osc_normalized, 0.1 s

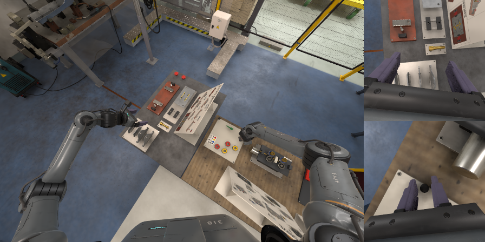R 379 -501 20, 3 -43 -90, -100 -6 0, 30. L 524 229 249, 37 -41 -84, -77 -64 -3, 94. Camera 216 -4 931, 36 -3 -93, -8 -100 0

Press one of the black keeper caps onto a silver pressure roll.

[-0.002, -0.001, -0.003, 0.000, 0.000, 0.000, 0.37, 0.000, 0.000, 0.000, 0.000, 0.000, 0.000, -1.00]
